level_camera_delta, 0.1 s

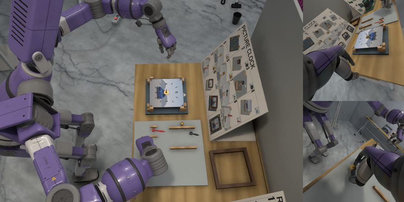R -66 1015 344, 0 100 0, -34 0 94, 8, tips 18 31 106, 18 62 108, 6 44 63, -10 42 56. L 32 966 820, 0 100 0, -64 1 77, 16, tips 15 -25 125, 15 -68 125, 6 -43 74, -10 -41 66. Base. Camera 1043, -3 86 50, 100 4 0

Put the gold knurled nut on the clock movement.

R514482538500506500492t501505497i501494497m500500500r500499500 L500501500500500500499t500499500i500500500m500500500r500500500
